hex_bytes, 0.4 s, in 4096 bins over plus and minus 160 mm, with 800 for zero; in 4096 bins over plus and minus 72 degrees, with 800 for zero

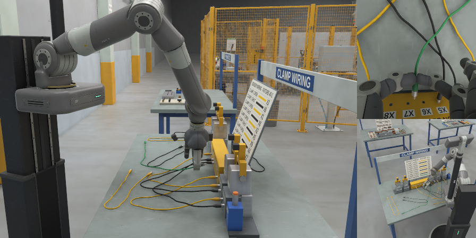R 72 498 1299, -1 98 18, -5 -18 98, 0, tips 0 -13 158, 30 95 176, 0 9 160, -30 95 176. Base. Camera 1409, 0 22 97, 100 0 0

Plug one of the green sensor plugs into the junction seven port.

72F775895800800800FFF800800800800800800800800800800800800800800800
